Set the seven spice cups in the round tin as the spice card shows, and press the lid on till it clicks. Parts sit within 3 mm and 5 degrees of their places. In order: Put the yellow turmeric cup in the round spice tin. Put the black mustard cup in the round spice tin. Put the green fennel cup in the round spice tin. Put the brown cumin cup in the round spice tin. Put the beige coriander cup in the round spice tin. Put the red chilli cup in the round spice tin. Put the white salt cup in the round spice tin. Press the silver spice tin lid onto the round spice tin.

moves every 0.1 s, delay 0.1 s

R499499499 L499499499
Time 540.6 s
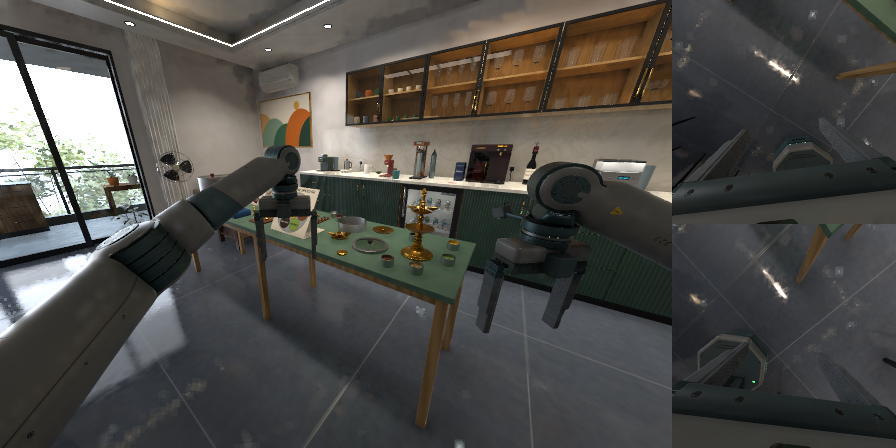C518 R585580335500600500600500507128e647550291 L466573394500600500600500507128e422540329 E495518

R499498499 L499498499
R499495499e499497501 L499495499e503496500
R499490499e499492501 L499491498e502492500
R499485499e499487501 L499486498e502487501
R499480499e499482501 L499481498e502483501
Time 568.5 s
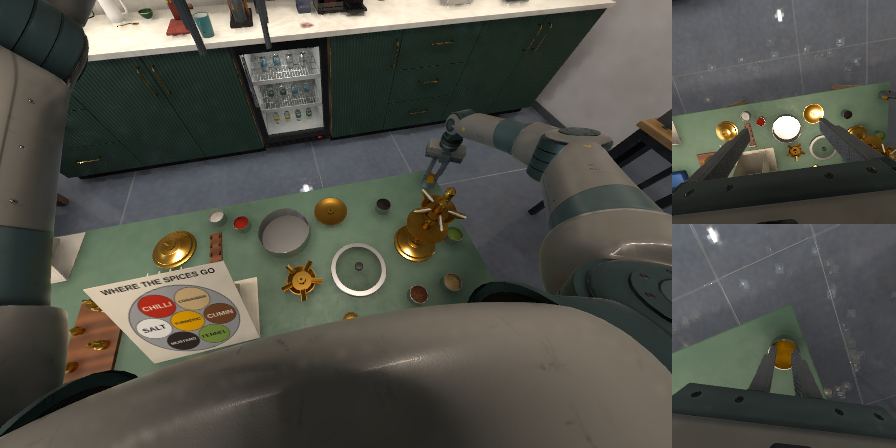C560 R600682410500600500595500470027e614579333 L444558396500600500598500520128e409525326 E488560

R500483498
R500478498
R500478498
R500480499
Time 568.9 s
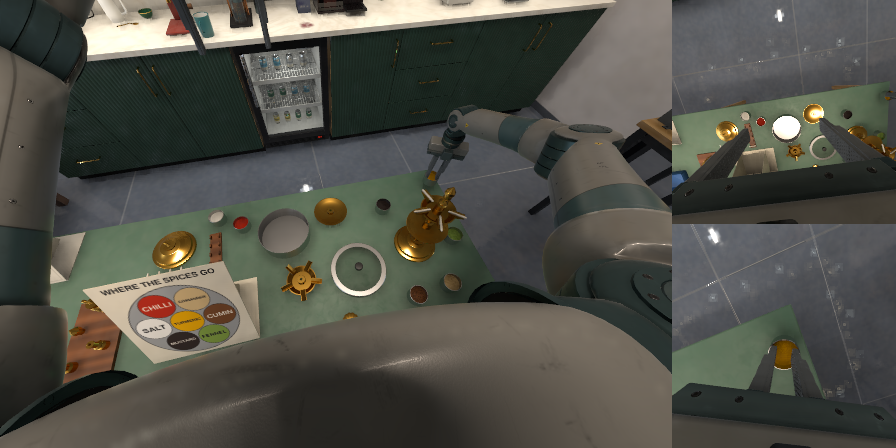C560 R600677410500600500595500470027e617576332 L444558396500600500598500520128e409525326 E488560

R499485499
R499489499
R499493499
hold
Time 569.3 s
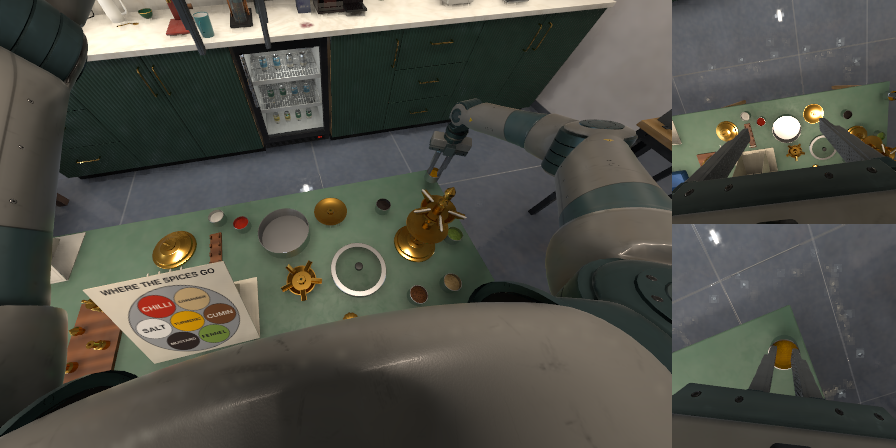C560 R600673410500600500595500470027e618574332 L444558396500600500598500520128e409525326 E488560

hold
hold
R497495498
R495491497
R490484496
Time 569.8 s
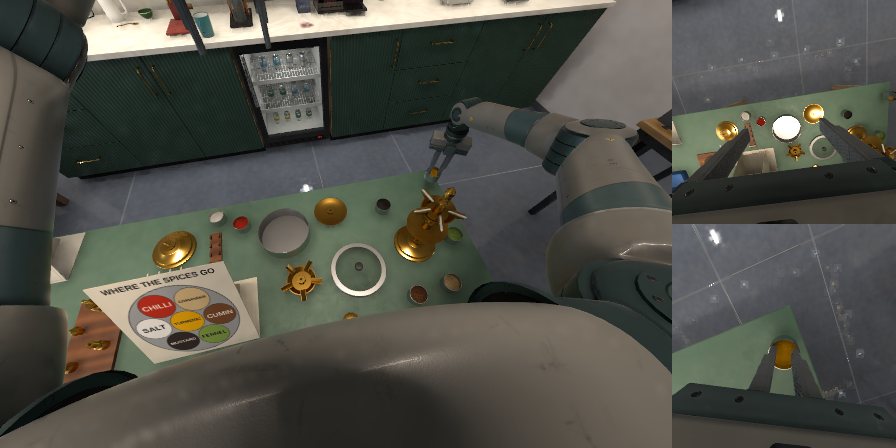C560 R599672410500600500595500470027e618574332 L444558396500600500598500520128e409525326 E488560

R485479495
R477474493
R470471490
R461468485500499500500
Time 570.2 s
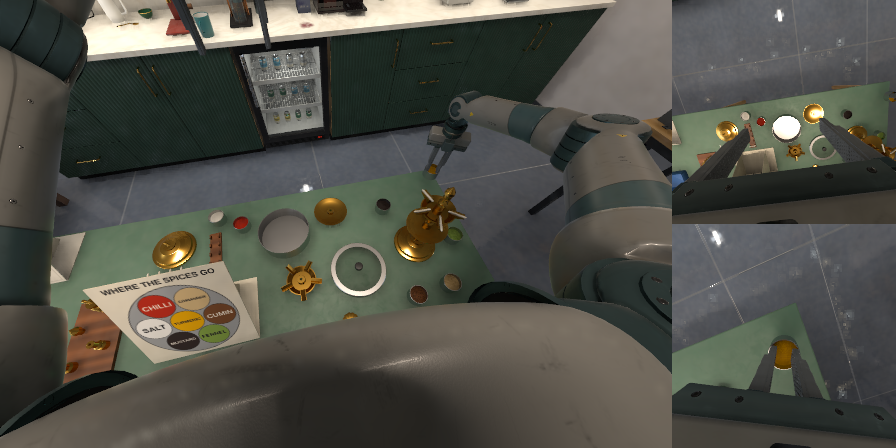C560 R594666409500600500595500470027e620571332 L444558396500600500598500520128e408525326 E488560

R453466480
R446468477
R443473476500499500500
R440479476
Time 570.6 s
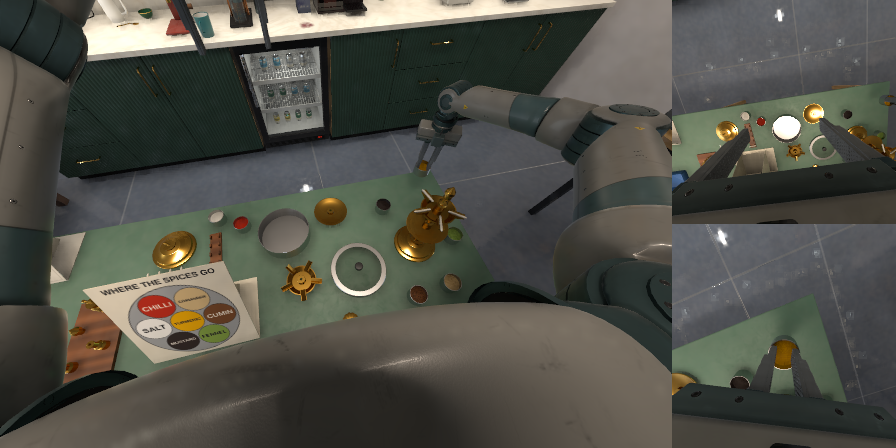C560 R577655403500600501596500471027e621566332 L444558396500600500598500520128e409525326 E488560

R438483475499499500500e483494514
R437488473e480498515
R438492470499499500500e479499515
R439497467
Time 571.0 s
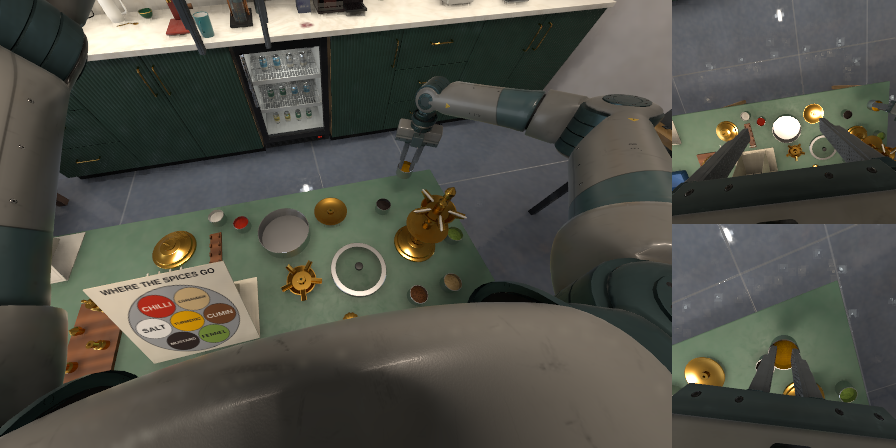C560 R558651395501600500596500471027e617564336 L444558396500600500598500520128e409525326 E488560

R439498466500498501500
R440499466
R440498468
R438499470
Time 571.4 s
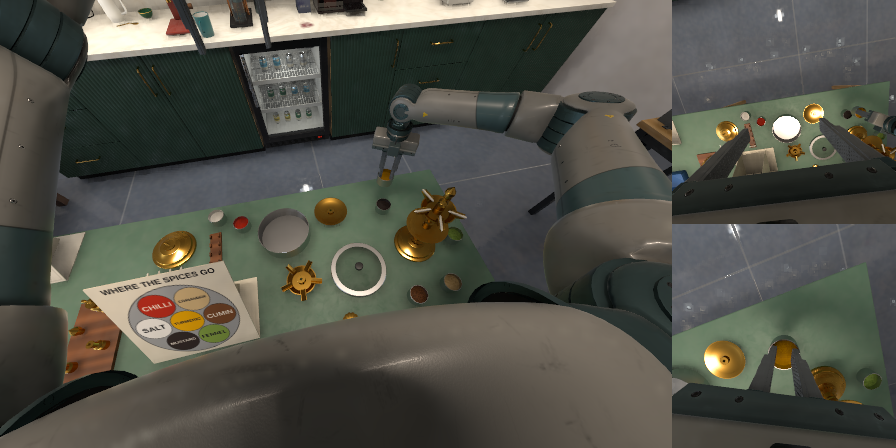C560 R541651386500600501596500473027e612565339 L444557396500600500598500520128e409525326 E488560

R435500471499499500500
R435500472
R436499471
R438499472500499500500
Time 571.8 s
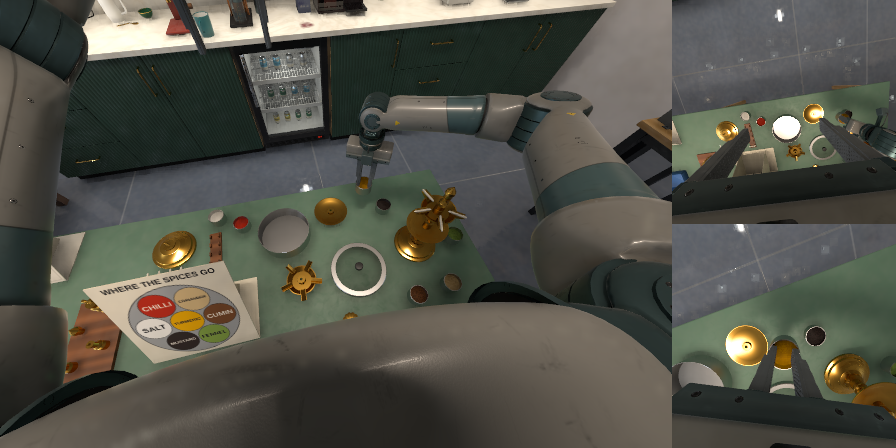C560 R521651377500600500596500474027e600568344 L444557396500600500598500520128e409524326 E488560

R438500472
R437500471
R436501470500499500500
R435501470
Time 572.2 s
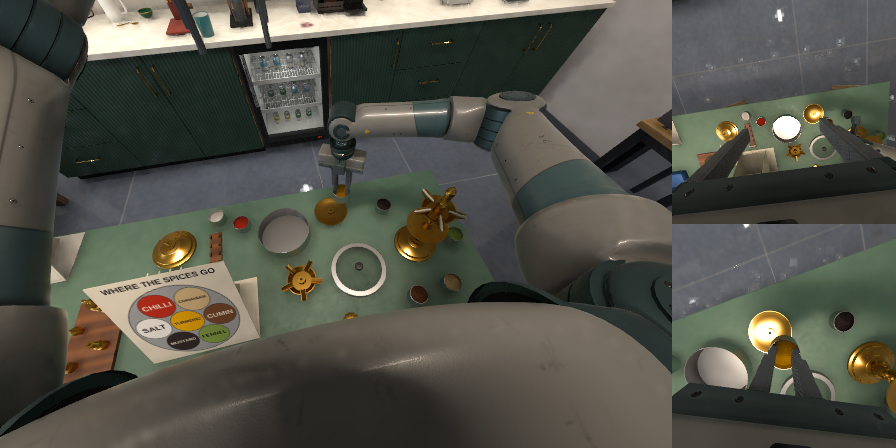C560 R501652369500600500597500474027e585571350 L445557396500600500598500520128e409524326 E488560

R435502470500498501500
R435503470
R436505470
R438507472
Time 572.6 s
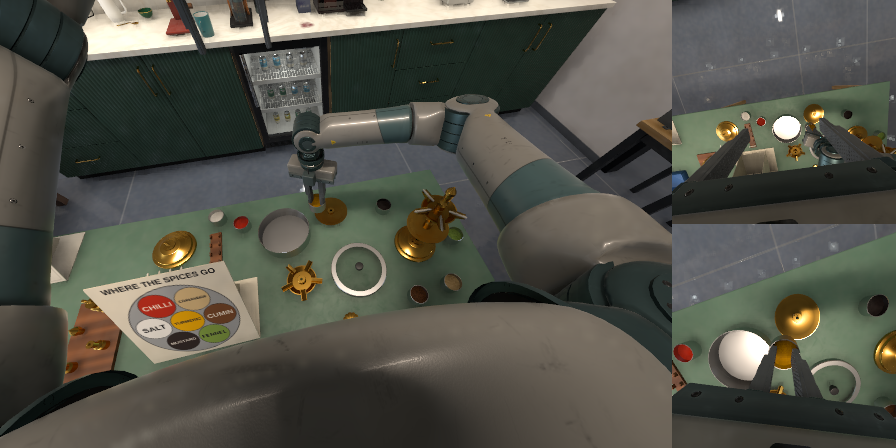C560 R480653360500600500597500476027e567574352 L445557396500600500598500520128e409524326 E488560

R441510475500499500500
R447514478
R453517480
R463520484501499501500
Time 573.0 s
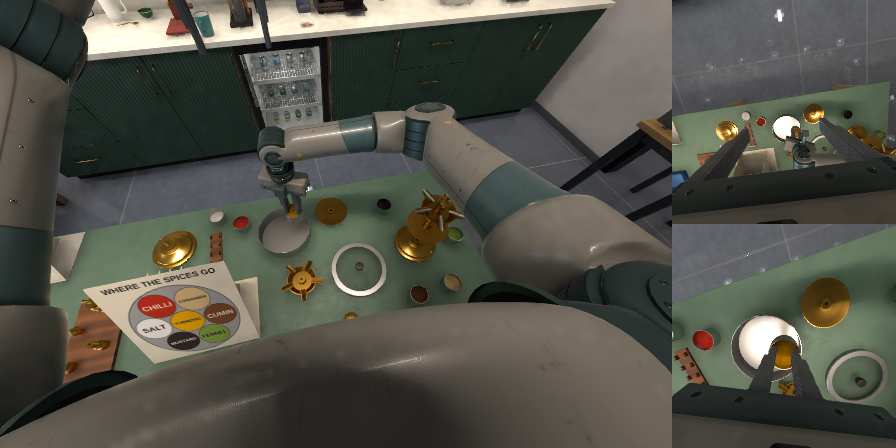C560 R460657351501600499597499477027e544579351 L445557396500600500598500520128e410524326 E488560

R472522487
R482523491
R489521494
R493517497
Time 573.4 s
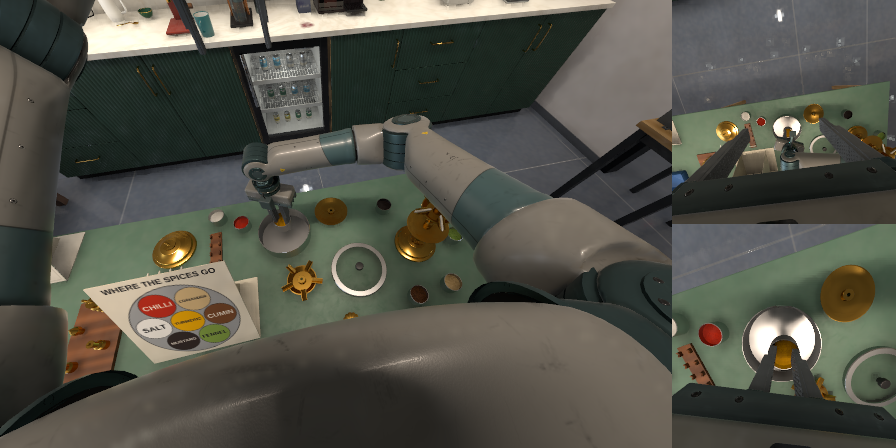C560 R453664348500600500597500478027e537582349 L445557396500600500598500520128e410524326 E488560

R497513498
R499508498
hold
hold
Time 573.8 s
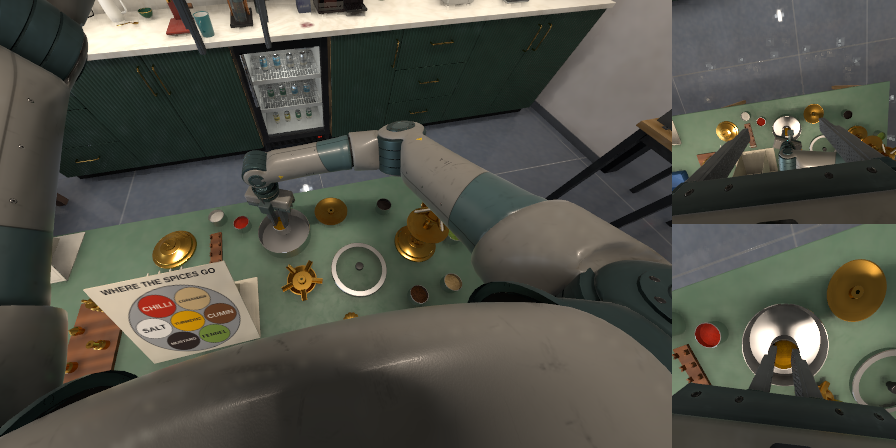C560 R451668348500600500597500478027e535585347 L445557396500600500598500520128e410524326 E488560

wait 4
R502499500
hold
hold
hold
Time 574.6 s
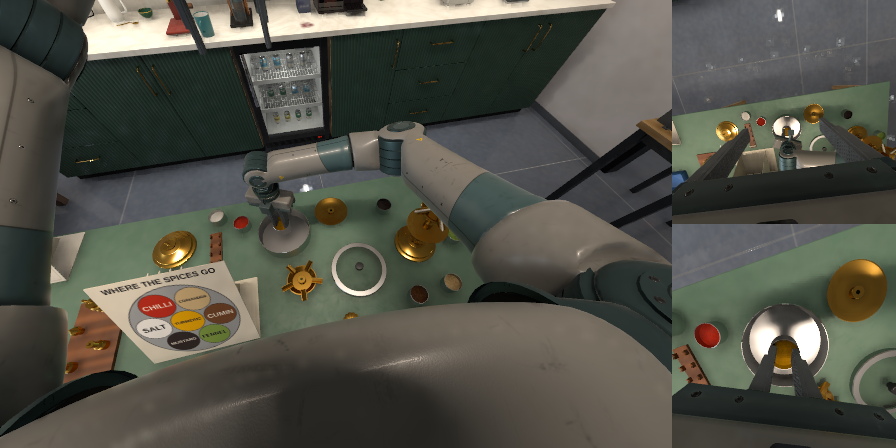C560 R452669348500600500597500478027e535585347 L445557396500600500598500520128e410525326 E488560

hold
R501502499
R501505498
R501510498
R502513498
R502516498
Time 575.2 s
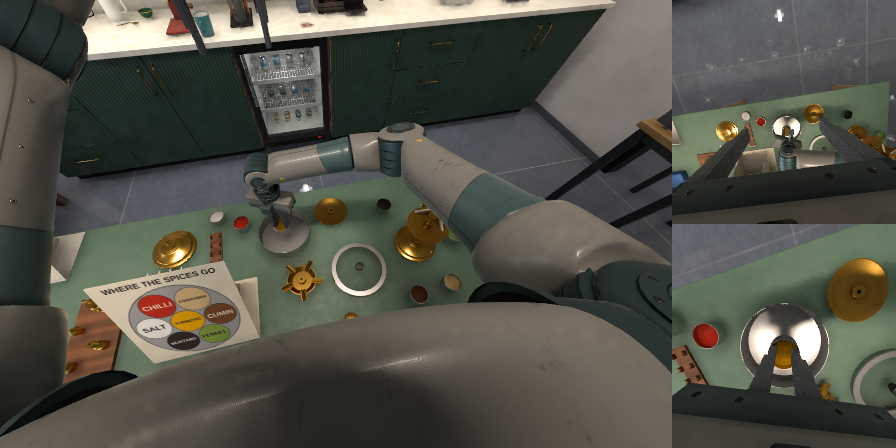C560 R452670348500600500597500478027e535586347 L445557396500600500598500520128e410525326 E488560

R501518498
R500517498
R500515499
R501511499
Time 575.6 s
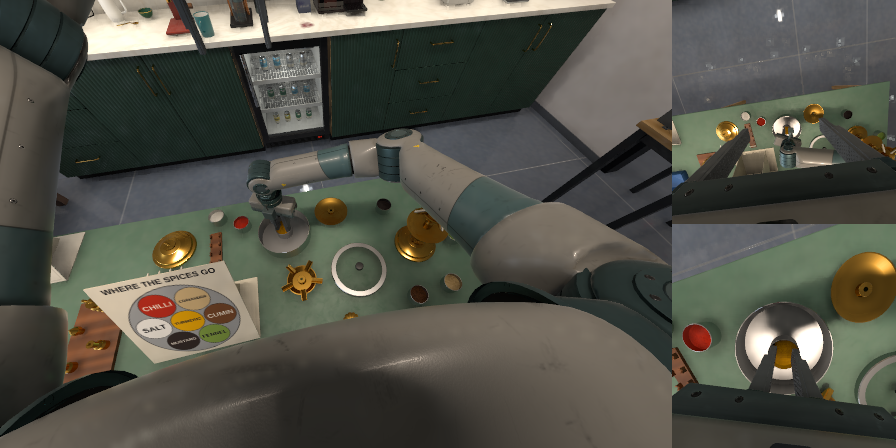C560 R452676348500600500597500478027e535589346 L445557396500600500598500520128e410525326 E488560

R501508499
hold
hold
hold
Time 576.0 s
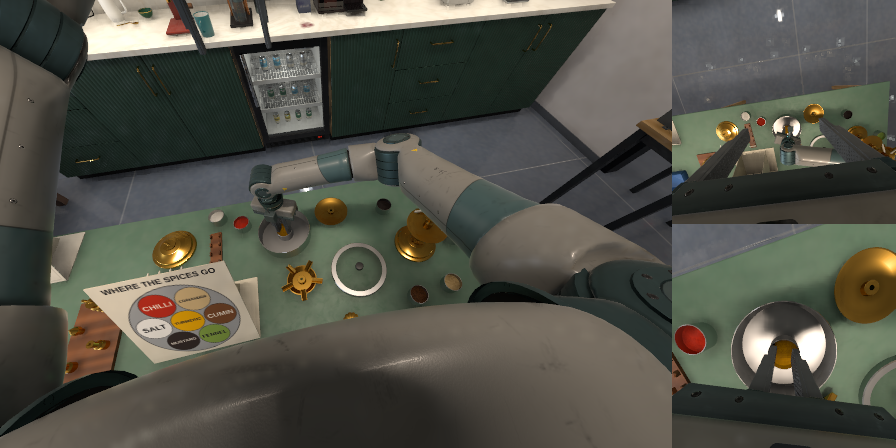C560 R452679348500600500597500478027e535591345 L445557396500600500598500520128e410525326 E488560

hold
R500500499
R500501499
R501503498
R501504498
R501504498
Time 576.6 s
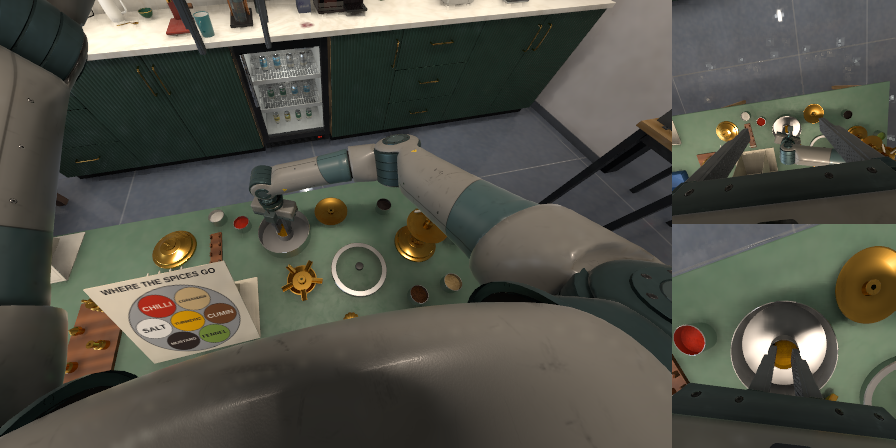C560 R452680348500600500597500478027e534591344 L445557396500600500598500520128e410525326 E488560

R500503499
hold
hold
hold
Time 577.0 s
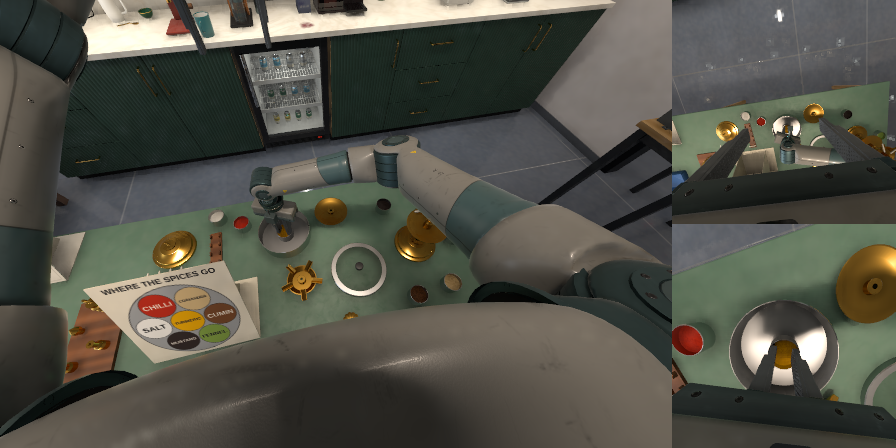C560 R452681348500600500597500478027e534592344 L445557396500600500598500520128e409525326 E488560

R500502499500500500490
hold
hold
hold
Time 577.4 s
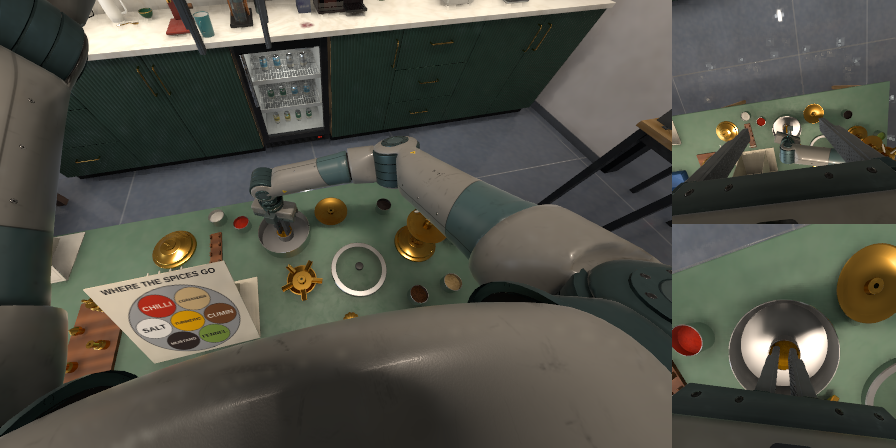C560 R452682347500600500597500478017e534592344 L445558396500600500598500520128e410525326 E488560

R501498499
R502496499
R501493500
R501487500
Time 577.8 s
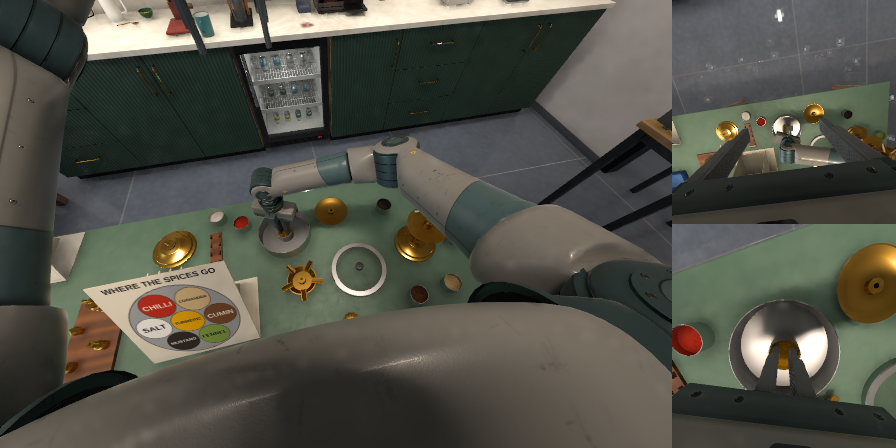C560 R452681347500600500597500478017e534592344 L445557396500600500598500520128e410525326 E488560

R501481500
R501474500
R501470499
R501470499
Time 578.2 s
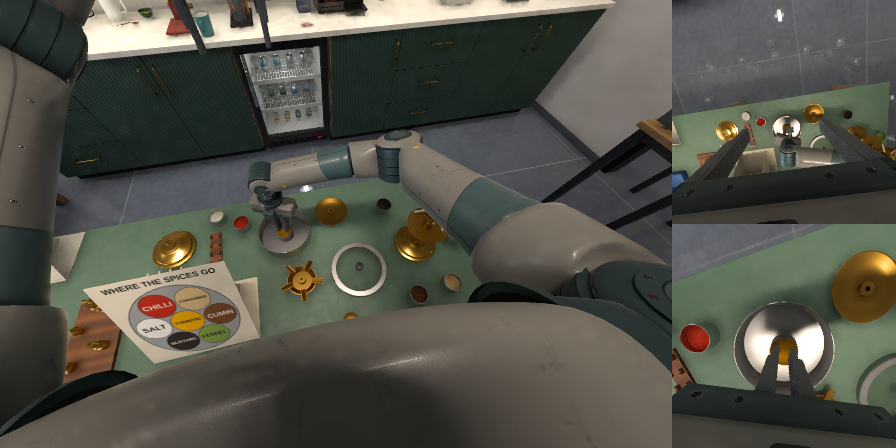C560 R452675348500600500597500477017e535589345 L445557396500600500598500520128e410524326 E488560

R500472499
R500479499
R501485499
R501491499
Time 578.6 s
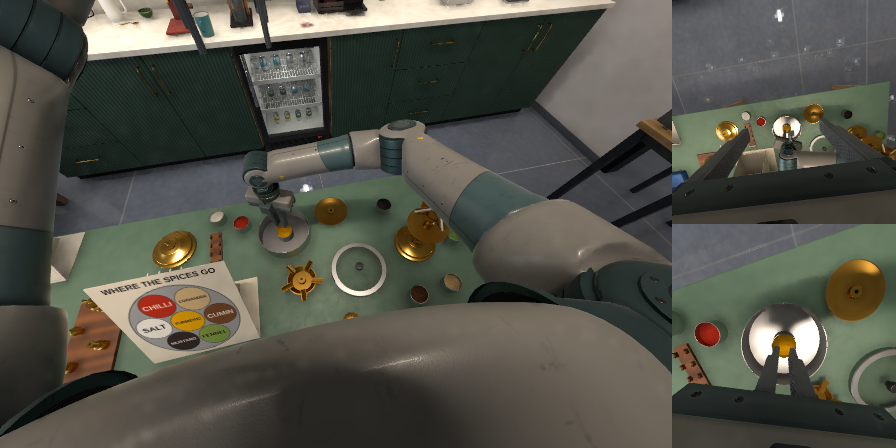C560 R452667348500600500597500478017e536585348 L445557396500600500598500520128e410525326 E488560

hold
hold
hold
hold
R500499499e496485504
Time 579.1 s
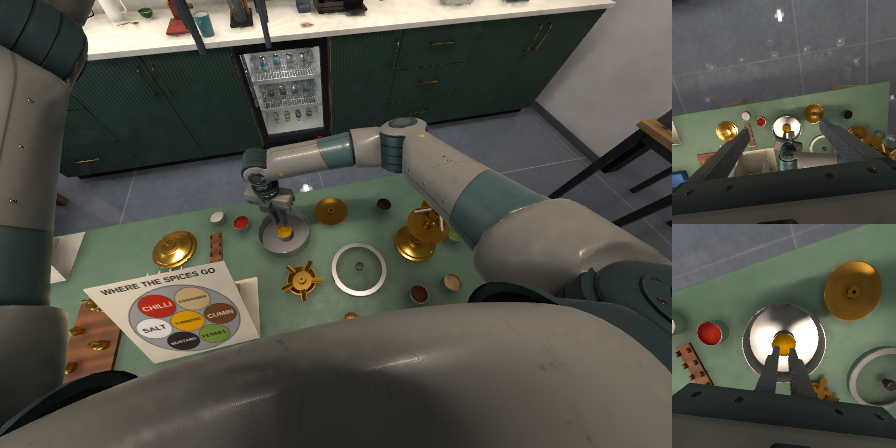C560 R452666348500600500597500478017e536583348 L445557396500600500598500520128e410525326 E488560

Re492472507
Re489459510
Re487456509
Re484456507
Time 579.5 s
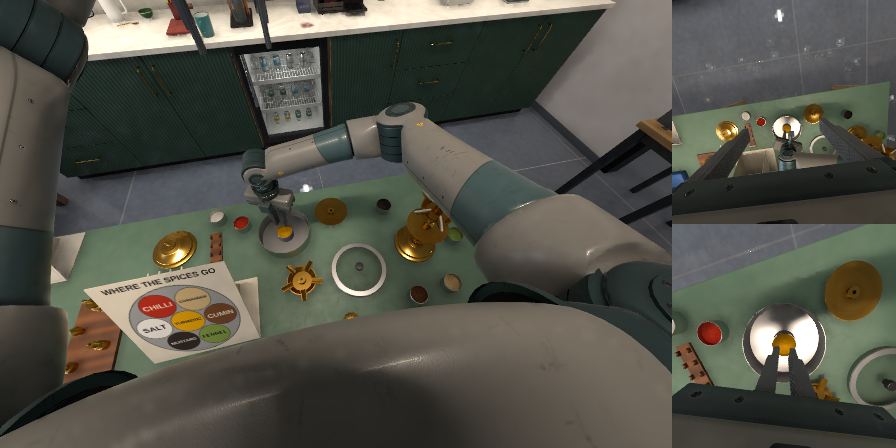C560 R452666347500600500597500478017e534577350 L445558396500600500598500520128e409525326 E488560

Re481457504
Re480457502
Re477458499
Re481465498
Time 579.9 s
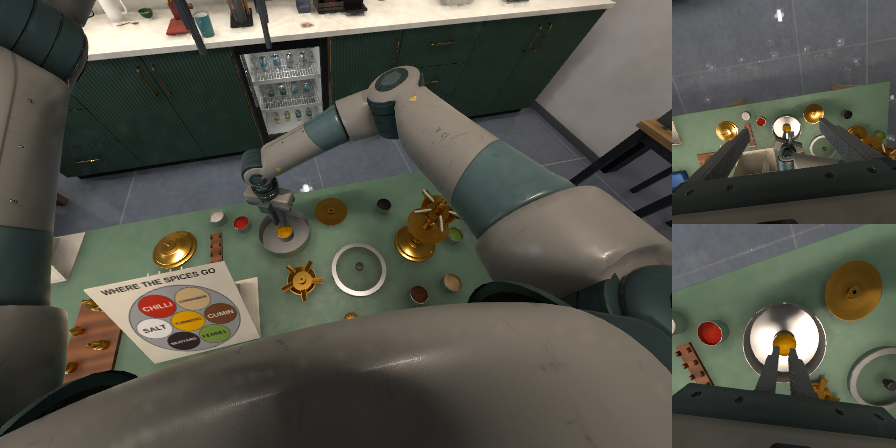C560 R452666347500600500597500478017e529562352 L445558396500600500598500520128e409525326 E488560

hold
hold
hold
hold
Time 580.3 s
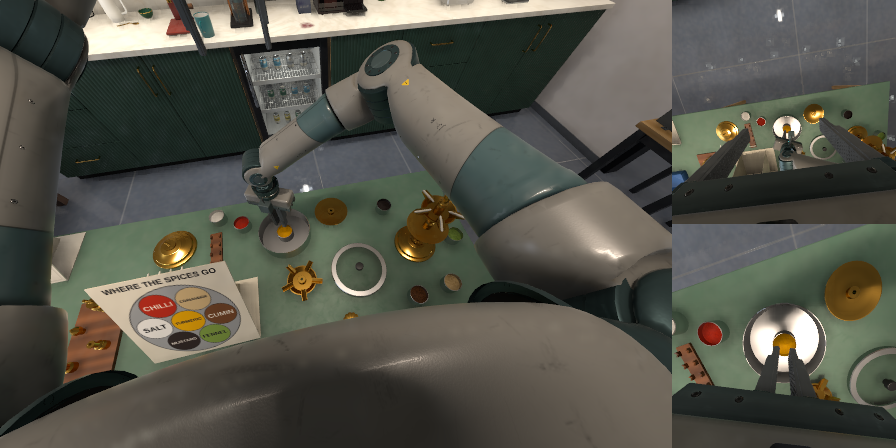C560 R452666348500600500597500477017e524553351 L445558396500600500598500520128e410525326 E488560

hold
hold
R505500500
R509500502
R516499505500499500500
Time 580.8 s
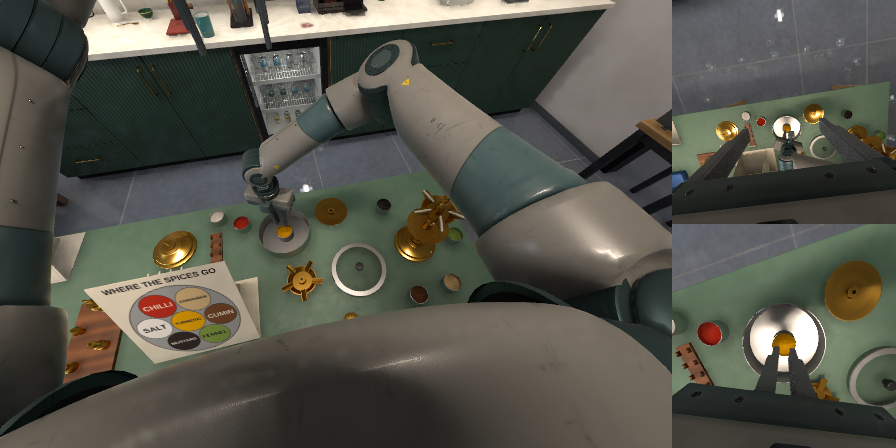C560 R453666348500600500597500478017e525553352 L445558396500600500598500520128e410525326 E488560

R522498508
R530498512
R537499515500499500500
R545499519500499500500e538494509
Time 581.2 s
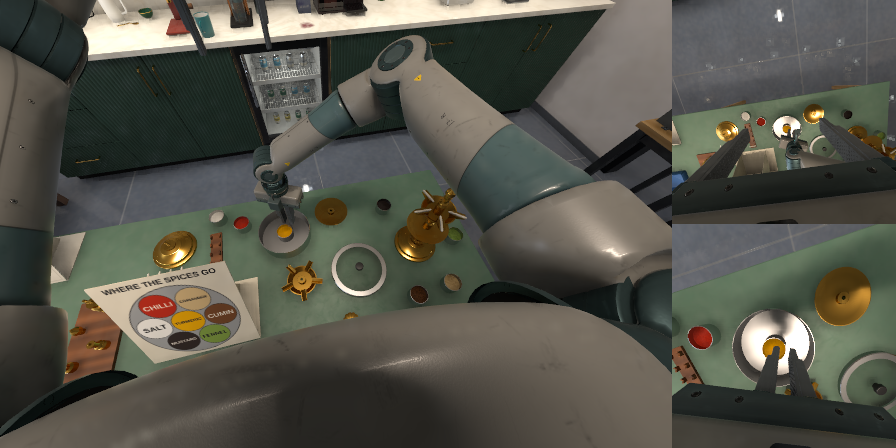C560 R459666350500600500598500478017e529552353 L445558396500600500598500520128e409525326 E488560

R551499522500498500500 Le504500501
R557498524
R560497524
R562498522500499500500
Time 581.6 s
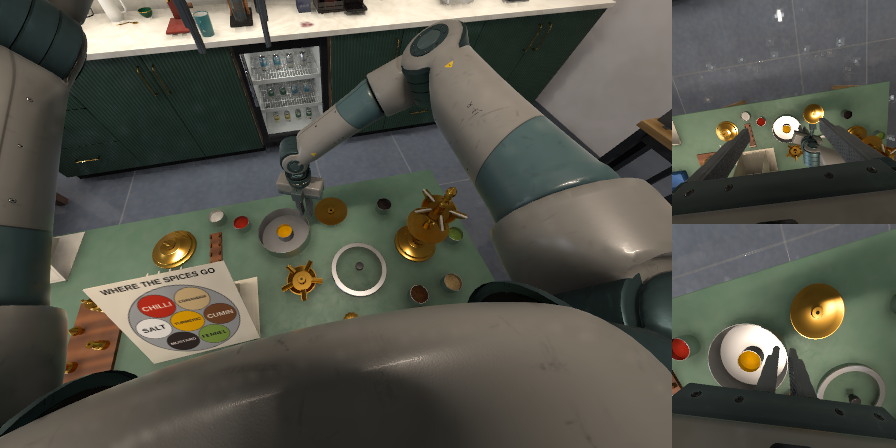C560 R475665358500600500598500480017e543548356 L445557396500600500598500520128e410525326 E488560

R563498521500498500500e562504501
R564498522e566509498
R564498523
R564498523500499499500
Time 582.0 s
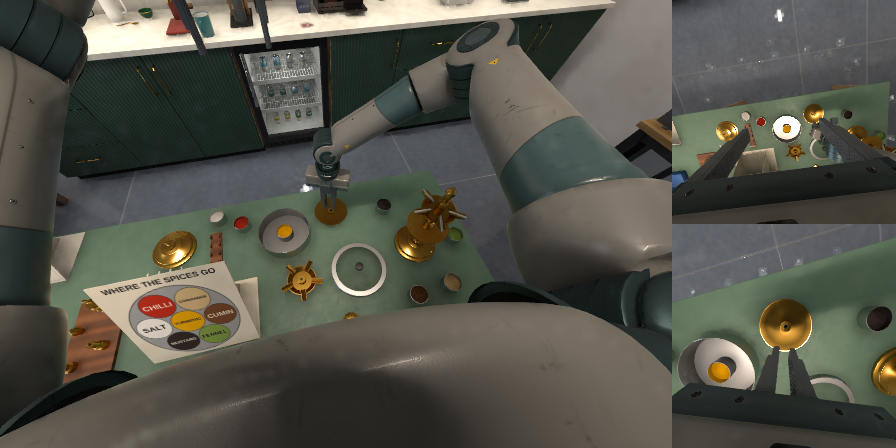C560 R498665366499600500598501482017e568548356 L445558396500600500598500520128e409524326 E488560

R563497523500498499500
R562498521
R561500519e553510486
R561502517500499500500
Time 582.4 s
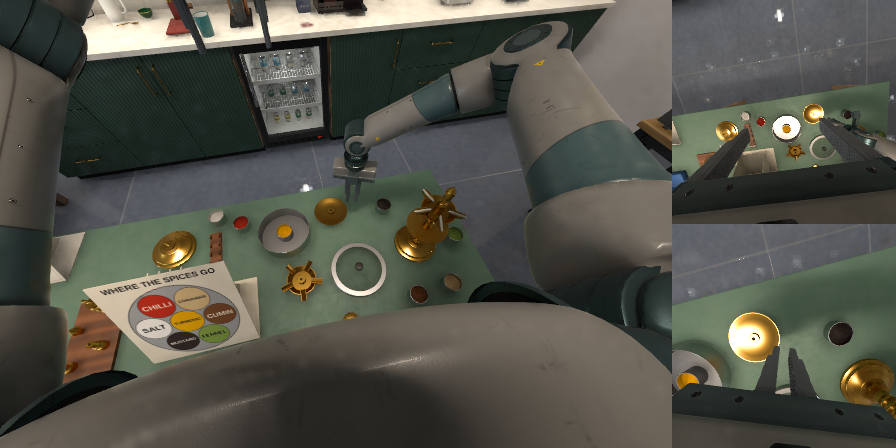C560 R516665372500600500599500484017e581548354 L445557396500600500598500520128e409524326 E488560

R561504515500498500500
R557506510
R550510504
R541515500500499499500
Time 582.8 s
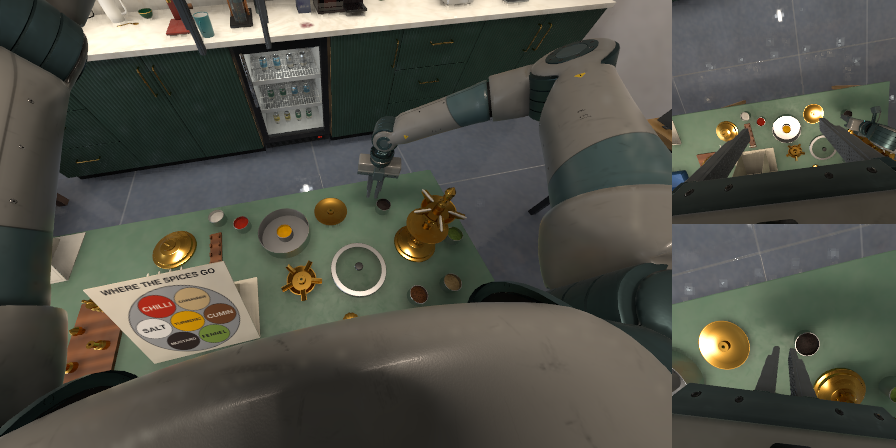C560 R534667377499600500599501485017e597551348 L445558396500600500598500520128e409525326 E488560

R532520499
R522522500
R513522500
R507518499
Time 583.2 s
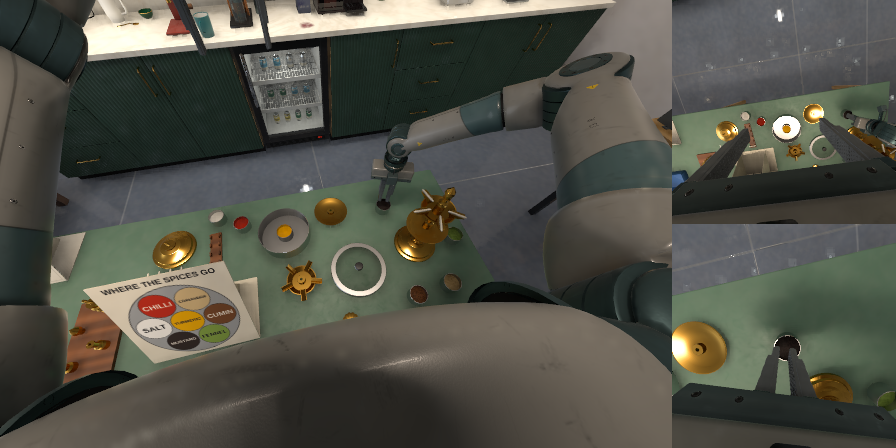C560 R545674377500600499599500486017e605555344 L444558396500600500598500520128e409525326 E488560

R504513499
R501507499
hold
hold
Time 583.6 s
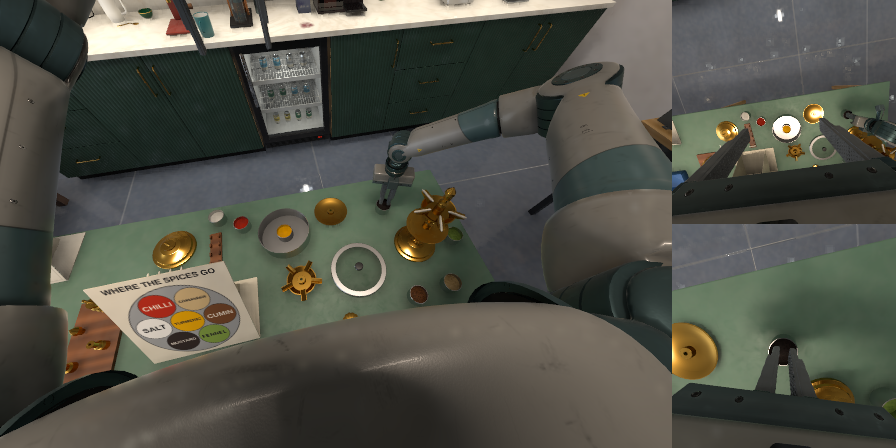C560 R546678377500600499599500486017e604557344 L444558396500600500598500520128e409525326 E488560

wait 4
R498498499
hold
R498499499500499500500
R499499498
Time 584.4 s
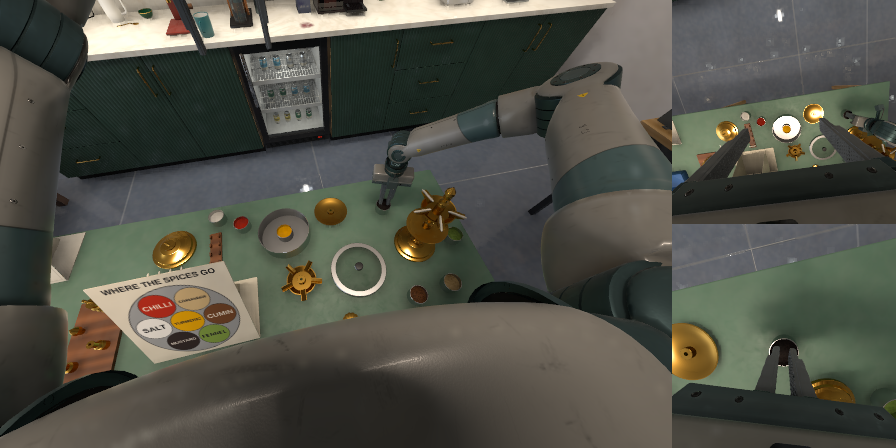C560 R546678378500600500599500486017e604557344 L444558396500600500598500520128e409525326 E488560

hold
hold
R500500498
R500502497
R500506497e501512498
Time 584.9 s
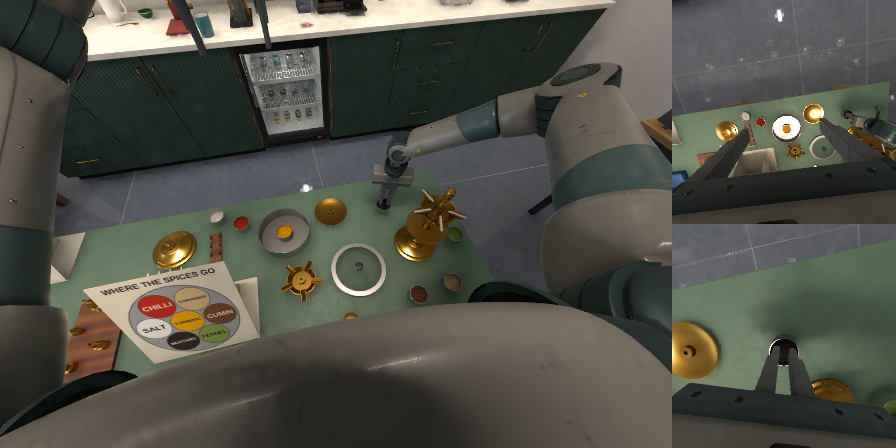C560 R546678377500600499599500487017e604558344 L444558396500600500598500520128e409525326 E488560

R500509497e500516498
R500510497e501516497
R500510498e498512499
R500507498
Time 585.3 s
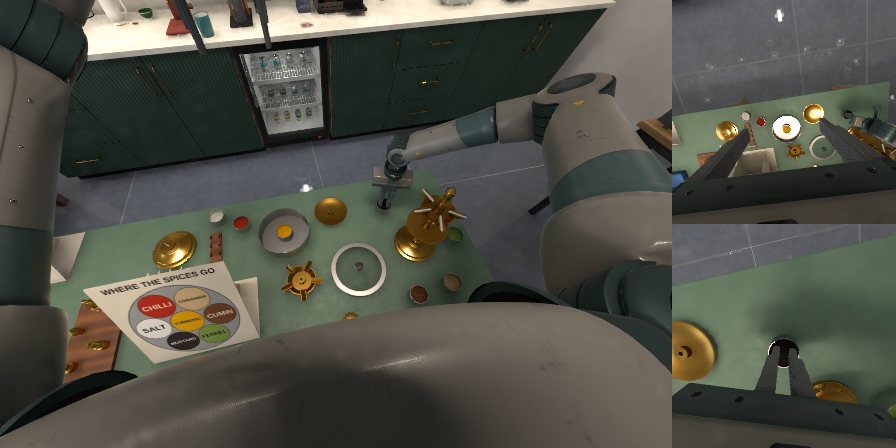C560 R546681377500600499599500487017e605561343 L445558396500600500598500520128e409525326 E488560

R499506499501500500516
hold
R499501499
hold
